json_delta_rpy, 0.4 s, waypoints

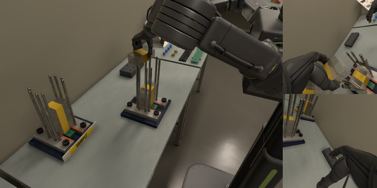R 503 -308 245, 0 0 -100, 92 40 0, 77, tips 13 -6 105, 20 84 105, 6 83 105, -9 34 55, -18 33 50. L 508 66 342, 0 0 -100, -94 35 0, 50, tips 13 -9 105, 20 -71 105, 5 -71 105, -9 -36 47, -18 -35 43. Base. Camera 215 734 691, 33 -72 -61, -91 -42 1

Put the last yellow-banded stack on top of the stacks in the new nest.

{"right": {"position": {"x": -0.1, "y": -0.5, "z": -0.1}, "thumb": {"thumb_x": 0.1, "thumb_y": 0.1, "thumb_z": 0.0}, "index": {"index_x": -0.1, "index_y": -0.8, "index_z": 0.0}, "middle": {"middle_x": 0.0, "middle_y": -0.6, "middle_z": 0.0}, "ring": {"ring_x": 0.0, "ring_y": 0.0, "ring_z": 0.1}, "little": {"little_x": 0.1, "little_y": 0.0, "little_z": 0.0}}, "left": {"position": {"x": -4.8, "y": -50.5, "z": -1.8}, "rotation": {"roll": 0.0, "pitch": -0.5, "yaw": 17.8}, "grip": 0.44, "thumb": {"thumb_x": 1.0, "thumb_y": -20.7, "thumb_z": -3.1}, "index": {"index_x": -0.4, "index_y": 10.4, "index_z": -0.6}, "middle": {"middle_x": 0.3, "middle_y": 11.0, "middle_z": -2.0}, "ring": {"ring_x": -0.2, "ring_y": -0.2, "ring_z": -0.4}, "little": {"little_x": 0.3, "little_y": 0.0, "little_z": 0.2}}}
